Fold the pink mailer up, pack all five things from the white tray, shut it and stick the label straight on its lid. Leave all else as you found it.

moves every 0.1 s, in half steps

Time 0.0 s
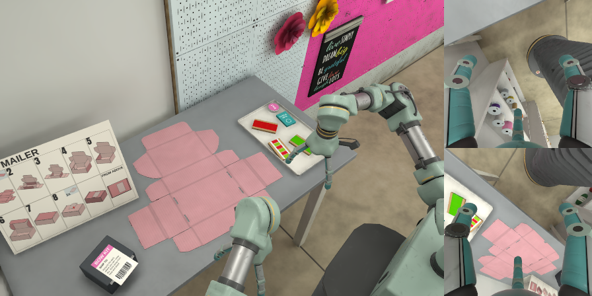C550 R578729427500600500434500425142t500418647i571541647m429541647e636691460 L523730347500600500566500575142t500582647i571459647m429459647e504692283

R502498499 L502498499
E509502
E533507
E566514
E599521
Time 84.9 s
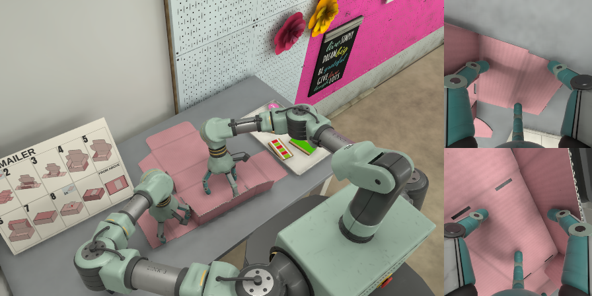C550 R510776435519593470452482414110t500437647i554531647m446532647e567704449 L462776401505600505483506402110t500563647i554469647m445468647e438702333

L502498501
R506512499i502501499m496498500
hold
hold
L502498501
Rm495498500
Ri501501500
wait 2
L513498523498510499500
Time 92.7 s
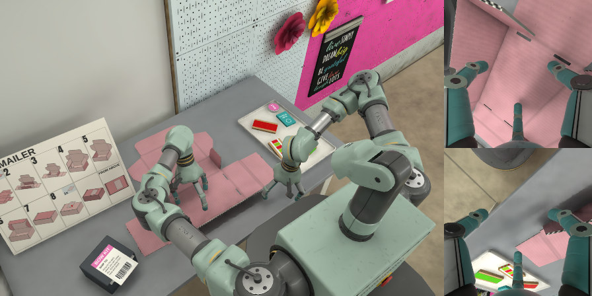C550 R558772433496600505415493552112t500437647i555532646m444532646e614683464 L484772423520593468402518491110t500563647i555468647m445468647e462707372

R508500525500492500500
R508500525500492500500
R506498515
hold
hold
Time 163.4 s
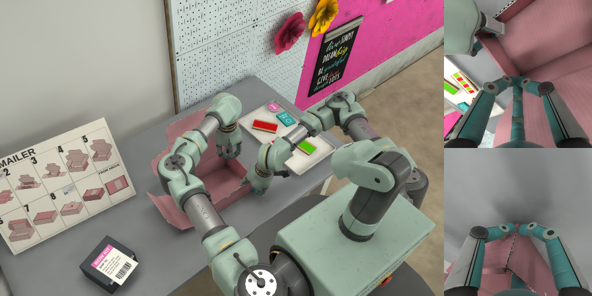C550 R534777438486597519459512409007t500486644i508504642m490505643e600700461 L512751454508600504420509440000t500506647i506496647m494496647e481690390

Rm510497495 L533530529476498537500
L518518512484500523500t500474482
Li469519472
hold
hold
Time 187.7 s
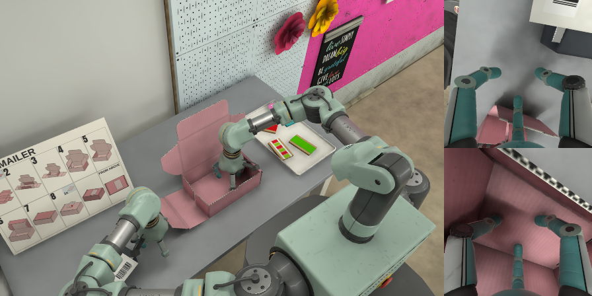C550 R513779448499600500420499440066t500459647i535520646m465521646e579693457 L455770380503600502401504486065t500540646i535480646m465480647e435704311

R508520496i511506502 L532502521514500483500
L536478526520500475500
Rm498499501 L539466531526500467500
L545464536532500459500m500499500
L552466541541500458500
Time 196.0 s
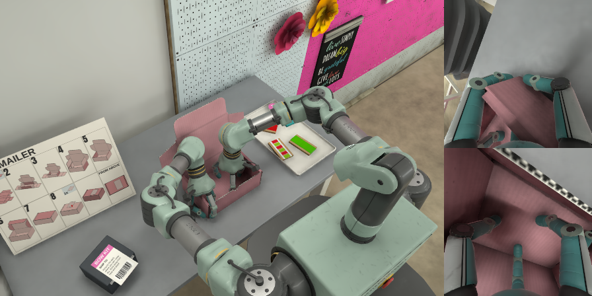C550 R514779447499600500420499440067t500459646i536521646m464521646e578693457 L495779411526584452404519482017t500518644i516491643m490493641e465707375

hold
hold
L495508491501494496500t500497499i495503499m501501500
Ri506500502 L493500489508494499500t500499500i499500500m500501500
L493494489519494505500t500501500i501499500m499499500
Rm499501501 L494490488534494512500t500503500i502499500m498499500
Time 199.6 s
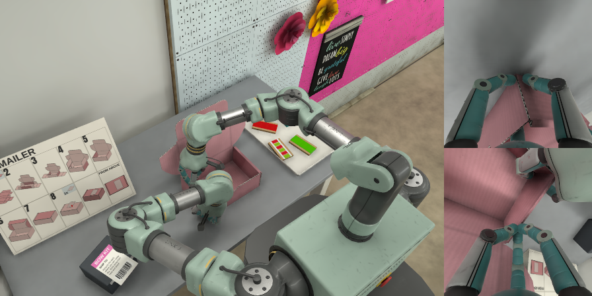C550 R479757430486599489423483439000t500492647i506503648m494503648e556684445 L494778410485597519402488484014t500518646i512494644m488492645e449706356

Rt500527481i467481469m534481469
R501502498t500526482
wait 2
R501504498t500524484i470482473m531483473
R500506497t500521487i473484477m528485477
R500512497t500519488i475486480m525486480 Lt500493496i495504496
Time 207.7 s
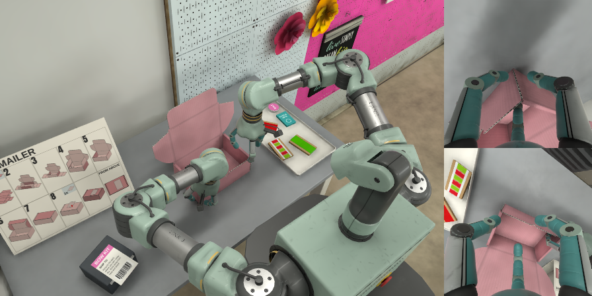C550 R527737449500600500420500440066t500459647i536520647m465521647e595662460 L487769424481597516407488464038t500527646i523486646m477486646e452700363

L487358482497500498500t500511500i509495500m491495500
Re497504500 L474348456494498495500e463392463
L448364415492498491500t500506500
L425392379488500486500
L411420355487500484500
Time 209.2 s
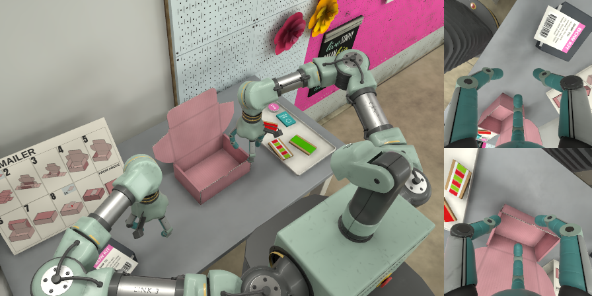C550 R527737449500600500420500440066t500459647i536520647m465521647e595663460 L459732375500600500406500465059t500538646i532481646m468481646e433674309

hold
B500499501
L501498498 B505492511
B512479528
B520467544
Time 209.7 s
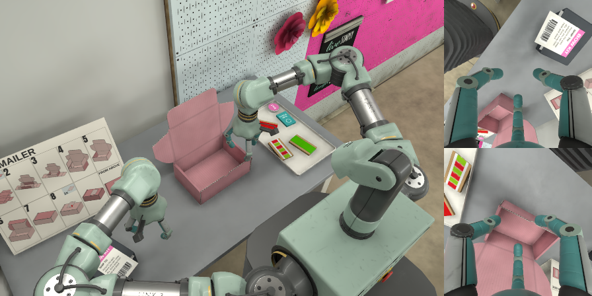C550 R523736451500600500424501435066t500459647i536520647m465521647e592663465 L459732372500600501409501459059t500538646i532481646m468481646e436674308

B524461552
B523462550
B517471539
B509485521
hold
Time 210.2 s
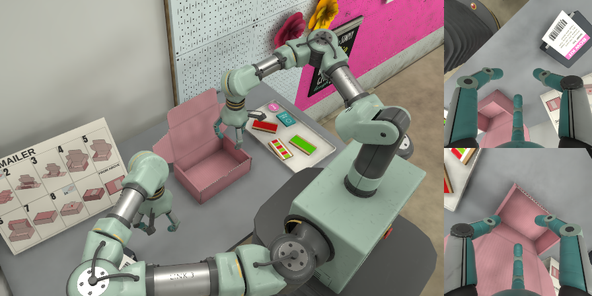C550 R515738462500600499433499426066t500459647i536520647m465521647e579662484 L461732376500600499415499448059t500538646i532481646m468481646e448674305

hold
hold
hold
hold
hold
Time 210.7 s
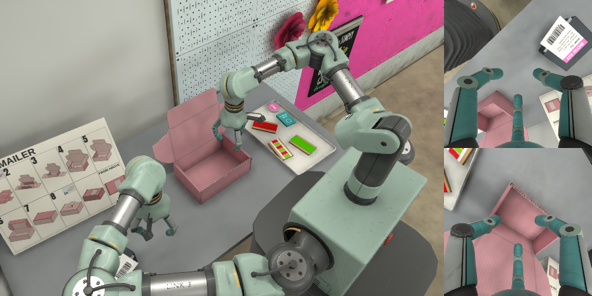C550 R514737460500600500433500426066t500459647i536520647m465521647e579663484 L461732374500600500415500448059t500538646i532481646m468481646e448674305

hold
hold
hold
hold
hold
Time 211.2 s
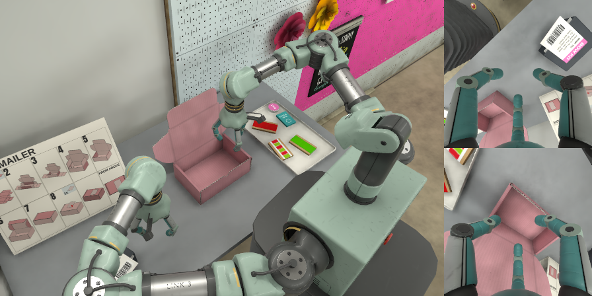C550 R514737460500600500433500426066t500459647i536520647m465521647e579662484 L461732374500600500415500448059t500538646i532481646m468481646e448674305

hold
hold
E496500
E476500
E445500
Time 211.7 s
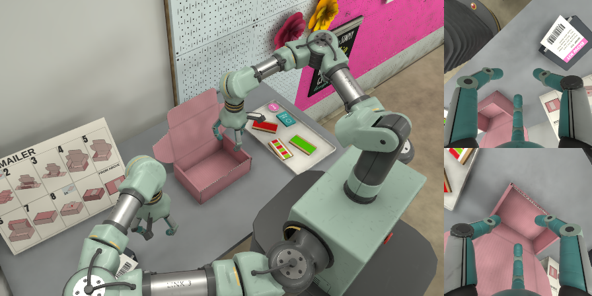C550 R514737460500600500433500426066t500459647i536520647m465521647e579662484 L461732374500600500415500448059t500538646i532481646m468481646e448674305

E415500
E399500
E404500
E430500
hold
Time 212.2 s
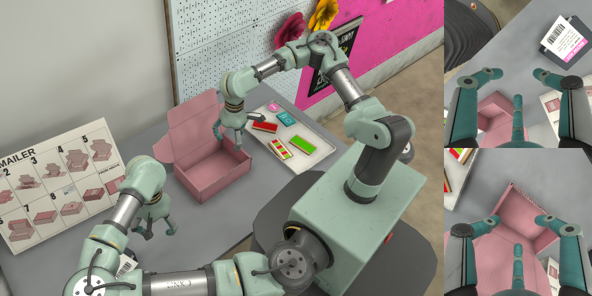C550 R514737460500600500433500426066t500459647i536520647m465521647e579662484 L461732374500600500415500448059t500538646i532481646m468481646e448674305

hold
hold
hold
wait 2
R507500504m499500500
R523510533500502500500t500491500i508505500m492504500
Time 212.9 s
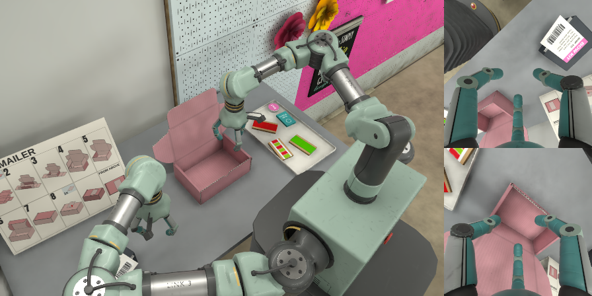C550 R514737460500600500433500426067t500458647i536521647m464521647e579663484 L461732374500600500415500448059t500538646i532481646m468481646e448674305

R543524567i509505500m491505500
R565536604500504500500t500492500
R582546628500506500500
R587550645500506500500
R589554652502508501500
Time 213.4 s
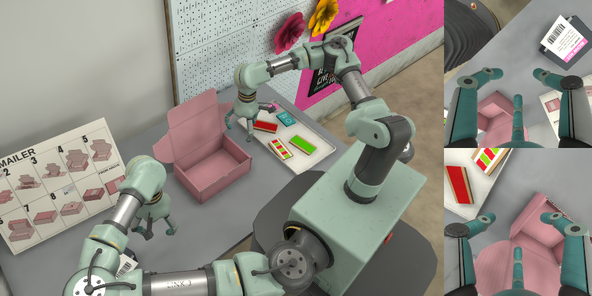C550 R527745482500600499431500428086t500449647i544525647m456525647e593670490 L461732374500600500415500448059t500538646i532481646m468481646e448674305

R586560653
R584566652502506501500
R581564643502506501500
R575556630502506501500
R563544607502506501500
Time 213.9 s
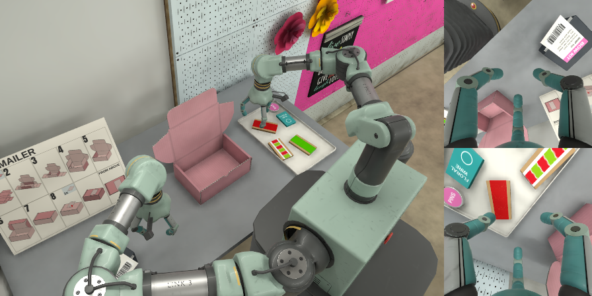C550 R541757509500600500428500431086t500449647i544525647m456525647e608681492 L461732374500600500415500448059t500538646i532481646m468481646e448674305

R549534581
R530520550
hold
R506502506
hold
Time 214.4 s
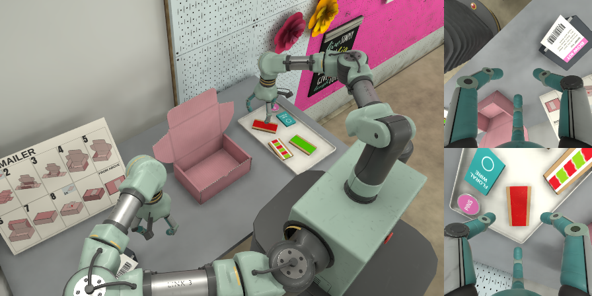C550 R547761519500600500427500432086t500449647i544525647m456525647e610685492 L461732374500600500415500448059t500538646i532481646m468481646e448674305

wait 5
R499496497
hold
hold
hold
R499526497
R494556498e471528499
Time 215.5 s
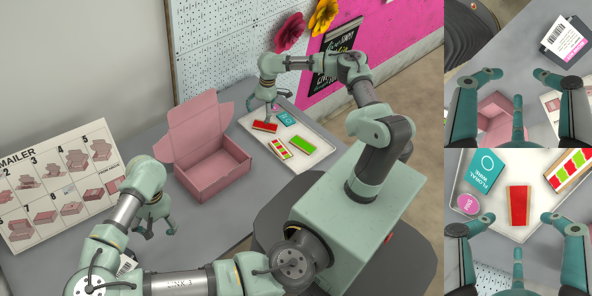C550 R546762519500600500427500432086t500449647i544525647m456525647e610685492 L461732374500600500415500448059t500538646i532481646m468481646e448674305

R494580500
R493584502
R497568501500500500500
R500548500t500504500i497498500m503498500
R503528499i495497499m505497499
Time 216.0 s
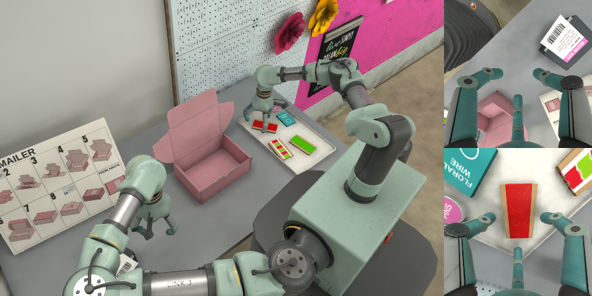C550 R545776520500600500427500432086t500449647i544525647m456525647e605692492 L461732374500600500415500448059t500538646i532481646m468481646e448674305

R501516496t500503500i497499500m502499500
Rt500505499i494496499m506496499
Rt500501500i500500501m500500501
Rm500501500
Rt500504500i497499500m504499500
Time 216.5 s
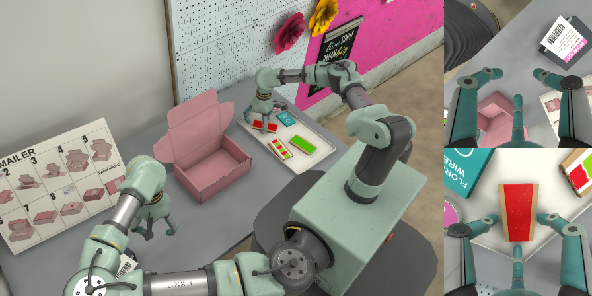C550 R545778520500600500427500432075t500454647i540522646m460522646e605694491 L461732374500600500415500448059t500538646i532481646m468481646e448674305

Rt500512500i489494500m511494500
Rt500512500
Rt500512500i490495500m510494500
Rt500501500i499499500m507496500
Rt500506498i492494498m505497498
Rt500513496i483488495m512493495
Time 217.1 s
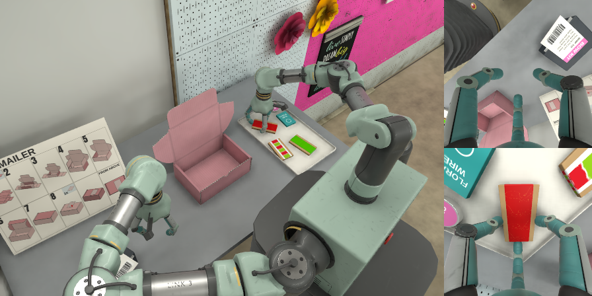C550 R545778520500600500427500432057t500463647i534520647m472516646e605694491 L461732374500600500415500448059t500538646i532481646m468481646e448674305

Rt500518494i477486492m517491493
hold
Ri478486492
Ri479485493
R503500499
R503494499
R503480497
R504444495
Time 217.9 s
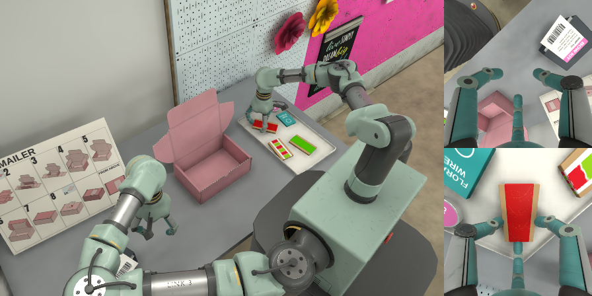C550 R545777520500600500427500432055t500464646i533520646m473516645e605693491 L461732374500600500415500448059t500538646i532481646m468481646e448674305

R501404490i479484492
R496368473500494500500
R487356451500484500500
R476380408500468500500e504432501
R466416369501452498500
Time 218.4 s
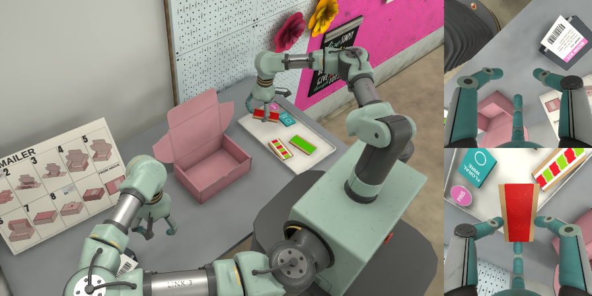C550 R543754511499600500434500425055t500464646i533520646m473516645e610682492 L461732374500600500415500448059t500538646i532481646m468481646e448674305

R458454334501440498500
R447476318498434499500i480483492m515493494
R424490323498432499500
R398498338498434499500
R374504359498436499500
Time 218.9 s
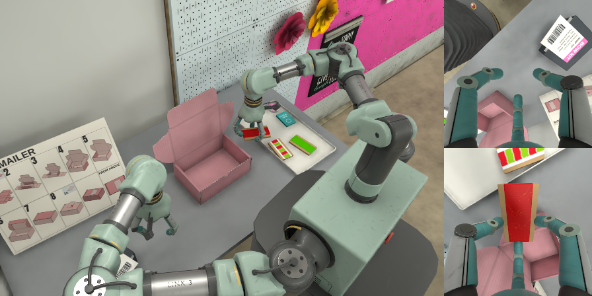C550 R531751481500600500468500405054t500464646i534520646m474516645e599677491 L461732374500600500415500448059t500538646i532481646m468481646e448674305

R361506378498440499500
R357510391500444500500
R360514401499446502500
R375514412499452502500
R394508427499460502500
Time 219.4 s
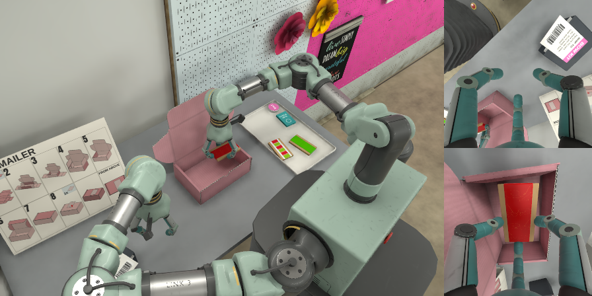C550 R501754458501600500509500400054t500464646i534520646m474516645e569681482 L461732374500600500415500448059t500538646i532481646m468481646e448673305

R428504449499474502500
hold
hold
Ri480483492m513492495
hold
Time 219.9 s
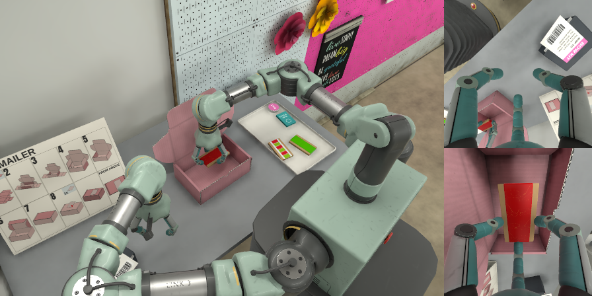C550 R494754453500600500518500402054t500464646i534520646m474516645e560683476 L461732374500600500415500448059t500538646i532481646m468481646e448673305

hold
hold
hold
R504498501
R505498504
hold
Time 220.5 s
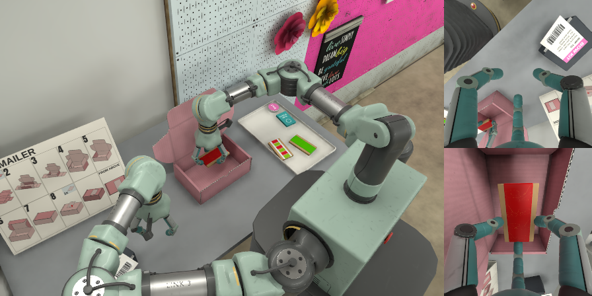C550 R494754453500600500518500402054t500464646i534520646m474516645e560683476 L461732374500600500415500448059t500538646i532481646m468481646e448673305

hold
Rt501517495i480482492m512493496
hold
hold
R506548500
R509598499
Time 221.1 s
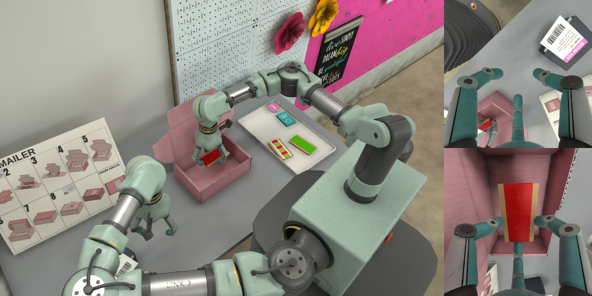C550 R494757454500600500518500402055t500464646i534519646m474516645e560684476 L461732374500600500415500448059t500538646i532481646m468481646e448673305

R508628496e492586487
R503620497e489584482
R501588496e494560485
R503556499
R504530501
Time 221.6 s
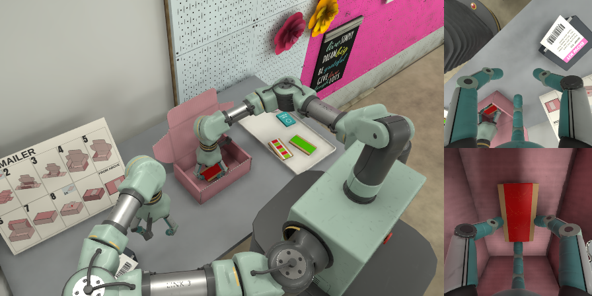C550 R494777453500600500518499402054t500464646i534519646m474516645e559698474 L461732374500600500415500448059t500538646i532481646m468481646e448674305

R506516502t501513496i484487494m508495497
R504506501t500504499i495495499m503498499
Rt500499500i501500500m499500500
Rt500498500i502501500m498501500
Rt500497500i503501500m498502500
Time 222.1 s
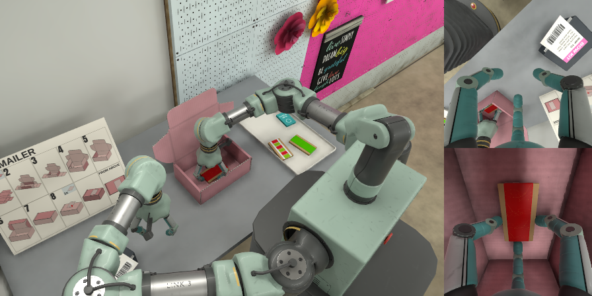C550 R494779453500600500518500402059t500461646i536521646m472516645e559699474 L461732374500600500415500448059t500538646i532481646m468481646e448674305

Rt500497500i504502500m497502500
Rt500491500i509505500m489506501
Rt500490500i509505500m489506501
Rt500494500i509505500
Rt500499500i506504500m494503500
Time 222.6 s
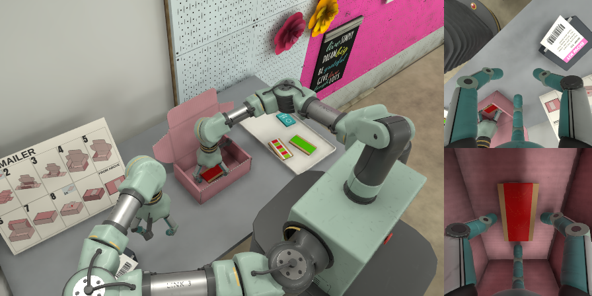C550 R494779453500600500518500402080t500452646i545526646m462522646e559699474 L461732374500600500415500448059t500538646i532481646m468481646e448674305

Ri501501500m495503500
Ri498499500
Ri497498500m497502501
R503496499i496498500
R504486499
R504450499i497499500
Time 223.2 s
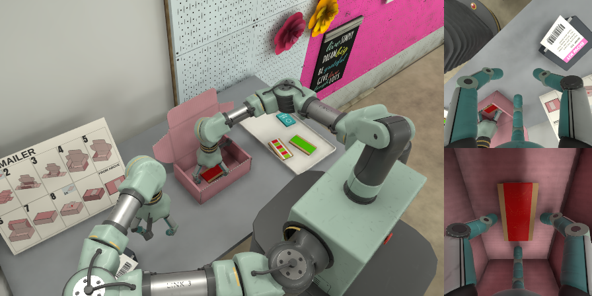C550 R494778453500600500518500402081t500453647i543525646m458524647e559699474 L461732374500600500415500448059t500538646i532481646m468481646e448674305

R507408504t500496500i501501500m497501500
R517370512500508500500m498501499
R538356525500518500500t500497500
R580382552500540500500
R620420576500560500500
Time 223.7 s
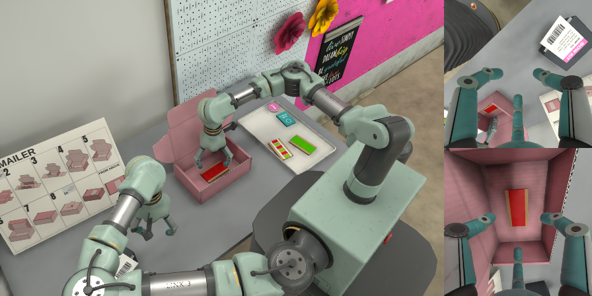C550 R499757457499600500509500400086t500449647i544526646m456526646e565684480 L461732374500600500415500448059t500538646i532481646m468481646e448674305

R651458590501574498500
R665476595498580499500
R670488592499584497500
R671496588498584499500
R672506580499584497500
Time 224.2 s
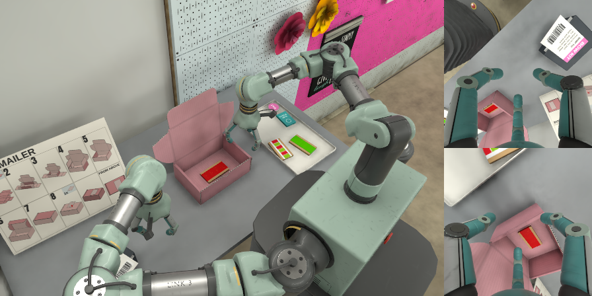C550 R526751473500600500462500407086t500449647i544526646m455526646e597676491 L461732374500600500415500448059t500538646i532481646m468481646e448674305

R675514575501584498500
R679522570501584498500
R682528567500582500500
R671528563500576500500
R654526555500570500500
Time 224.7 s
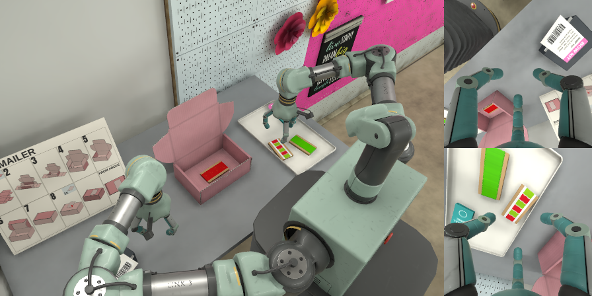C550 R561755488500600500418500442086t500449647i544526646m455526646e633679490 L461732374500600500415500448059t500538646i532481646m468481646e448674305

R626522546501558498500
R597516537501546498500
R562508523501528498500
hold
hold
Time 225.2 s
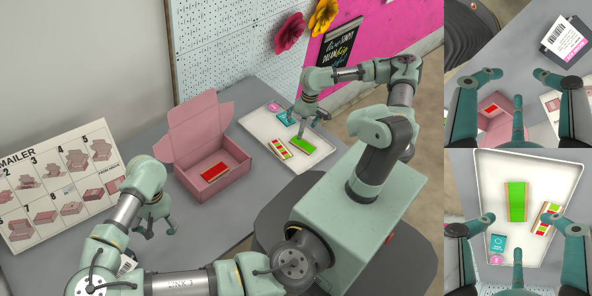C550 R582759497500600500404500473086t500449647i544526646m455526646e649681484 L461732374500600500415500448059t500538646i532481646m468481646e448674305

R504498499500502500500
hold
hold
R506530500
R511564499
